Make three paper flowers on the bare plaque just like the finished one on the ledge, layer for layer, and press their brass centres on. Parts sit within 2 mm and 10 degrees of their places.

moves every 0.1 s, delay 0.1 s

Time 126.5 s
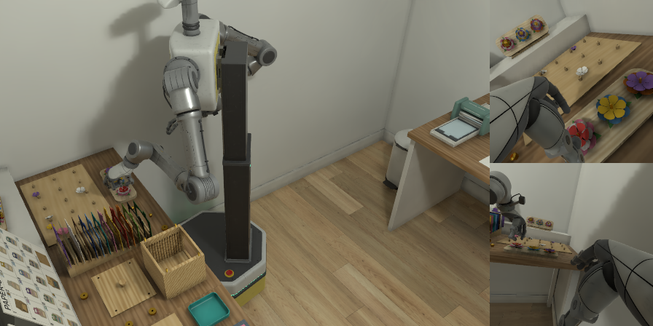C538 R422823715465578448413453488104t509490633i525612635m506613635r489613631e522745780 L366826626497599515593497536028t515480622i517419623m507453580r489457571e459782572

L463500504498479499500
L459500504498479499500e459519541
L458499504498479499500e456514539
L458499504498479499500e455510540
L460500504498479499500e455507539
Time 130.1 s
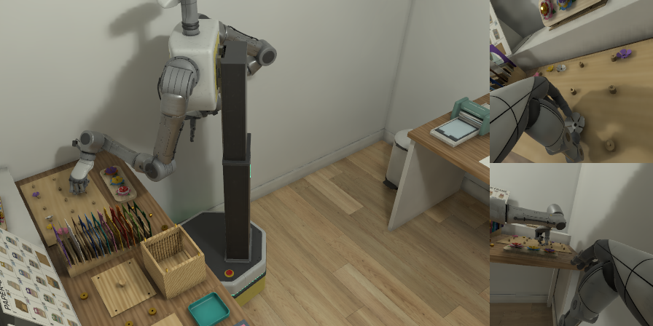C538 R422823715466578448413453488104t509490633i525612635m506613635r489613631e522745780 L322835630493600504532498595017t516473622i517426624m507453580r489457571e414793617

L500499500r500500497
L500497500m500500497r500500497
L500495500m500500497
L500492499r500499498
L500492499
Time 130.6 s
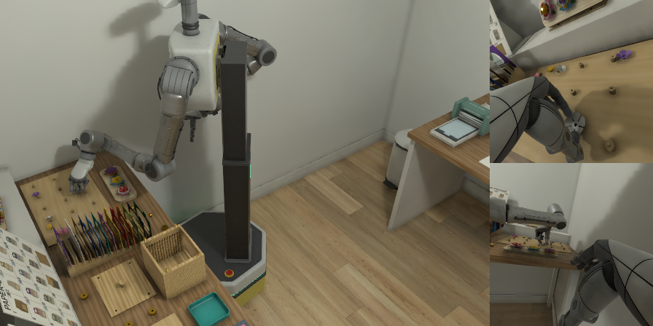C538 R422823715466578448413453488104t509490633i525612635m506613635r489613631e522745780 L322834630493600504532498595016t516472622i518427623m507453575r489456567e414793617

hold
hold
L501499500
hold
L501496499
L501491499501502500500
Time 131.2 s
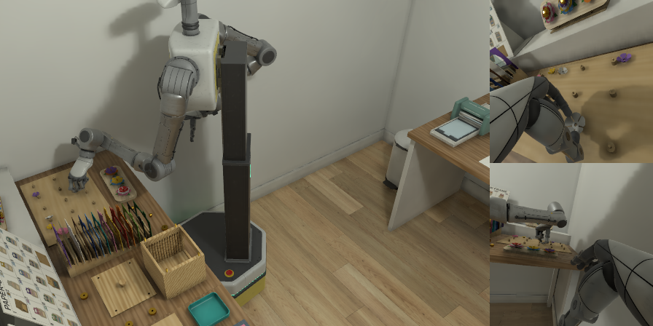C538 R422823715466578448413453488104t509490633i525612635m506613635r489613631e522745780 L322832630493600504532498595016t516472622i518427623m507453574r489455566e414793617

L503487499501507500500
L505484500500513501500
L510483502500518501500
L516483505500519501500e516502477
L522485508501519500500e519502477
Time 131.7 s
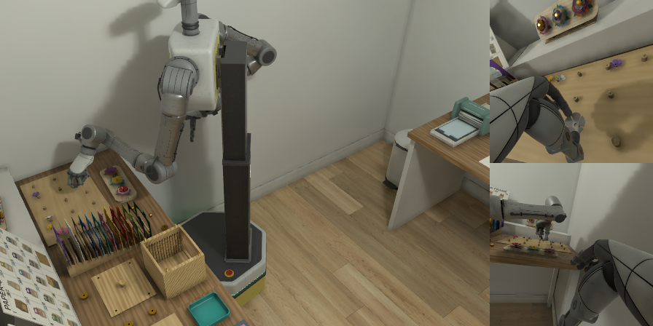C538 R422823715466578448413453488104t509490633i525612635m506613635r489613631e522745780 L324826631493600506547498588016t516472622i518427623m507453574r489455566e417793613

L526488508501519500500e523502477
L529492508501519500500e526501477
L531496509501519500500
L531499509501519500500
L530500509501519501500
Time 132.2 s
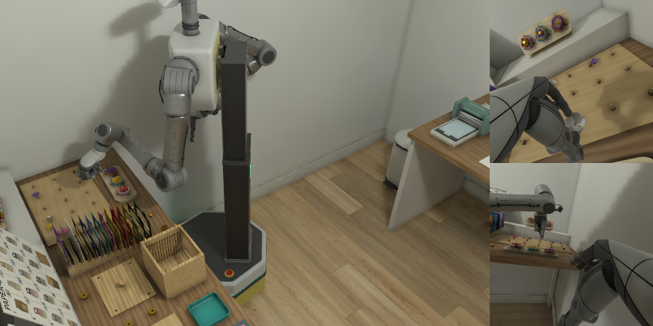C538 R422823715466578448413453488104t509490633i525612635m506613635r489613631e522745780 L337820635495600508574498567016t516472622i518427623m507453574r489455566e429794601

L529501509501519501500
L530503508501519500500e523493471
L529503507501519500500
L526503506501519500500
L521503505501519500500
